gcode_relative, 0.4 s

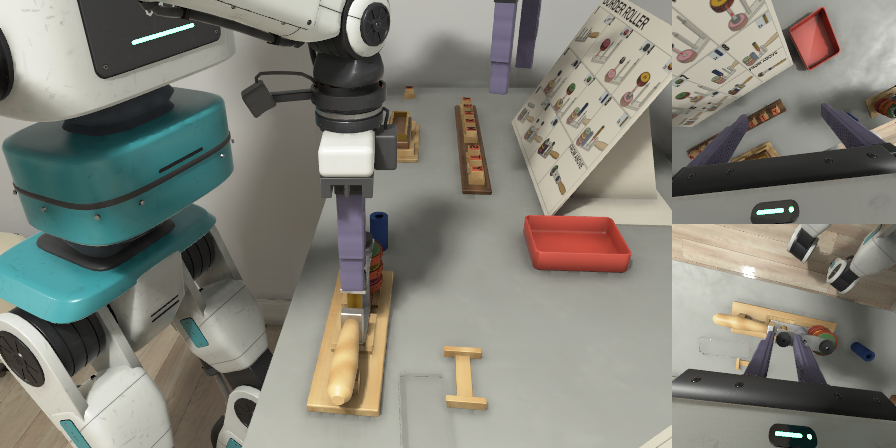R 411 -43 914, 0 0 -100, -42 91 0, 34. L 467 348 1031, 0 0 -100, 0 -100 0, 128. Base. Camera 665 -502 1272, -44 74 -50, 87 49 -4

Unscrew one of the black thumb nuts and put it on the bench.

T1 G91 G1 X1.1 Y-0.6 Z-0.3 A0.0 B0.1 C-51.1 S34.0
